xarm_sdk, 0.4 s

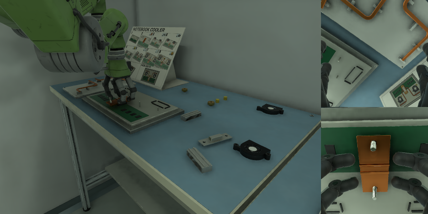R 368 121 22, 0 0 -100, -1 100 0, 45, tips 18 -31 130, 18 30 130, -18 30 130, -18 -30 130. L 439 372 131, 0 0 -100, 80 60 0, 126, tips 18 74 147, 18 -74 147, -18 -74 147, -18 74 147. Base. Camera 36 -497 283, 59 70 -39, 76 -65 -1
right.set_servo_cartesian([368.0, 121.3, 21.8, -180.0, -0.2, -179.5])
right.set_gripper_position(304)
right.move_thumb(18.4, -30.7, 130.0)
right.move_index(18.4, 30.4, 130.4)
right.move_middle(-18.4, 30.4, 130.3)
right.move_ring(-18.4, -30.4, 130.3)
left.set_servo_cartesian([439.5, 371.9, 130.7, 179.9, 0.1, 126.7])
left.set_gripper_position(850)
left.move_thumb(18.4, 74.0, 146.6)
left.move_index(18.4, -74.1, 146.5)
left.move_middle(-18.4, -74.1, 146.5)
left.move_ring(-18.4, 74.1, 146.5)
base.move(0.0, 0.0, 0.0)

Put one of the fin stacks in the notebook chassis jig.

right.set_servo_cartesian([368.6, 121.6, 58.0, -179.9, -0.2, -179.5])
right.set_gripper_position(307)
right.move_thumb(18.4, -31.0, 130.1)
right.move_index(18.4, 30.5, 130.3)
right.move_middle(-18.4, 30.6, 130.3)
right.move_ring(-18.4, -30.1, 130.2)
left.set_servo_cartesian([439.4, 371.8, 130.8, 179.9, 0.0, 126.7])
base.move(0.1, -0.1, 0.0)
